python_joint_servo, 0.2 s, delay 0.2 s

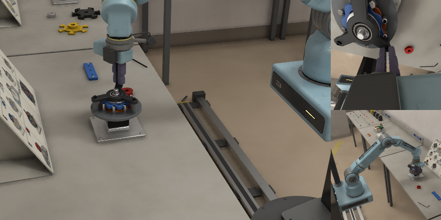R joints 5 47 5 83 -20 57 -46, 657 -23 116, 1 1 -100, 53 -85 0, 6. Torso joints 532. Base. Camera 921 1213 743, -26 -83 -49, -96 29 2
arm.servo_j([0.094, 0.828, 0.090, 1.456, -0.343, 0.993, -0.802])
arm.gripper.move(0.006)
torso.move(0.532)
base.move(0.000, 0.000, 0.000)

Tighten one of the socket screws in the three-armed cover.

arm.servo_j([0.082, 0.829, 0.070, 1.455, -0.323, 0.997, -0.739])
arm.gripper.move(0.000)
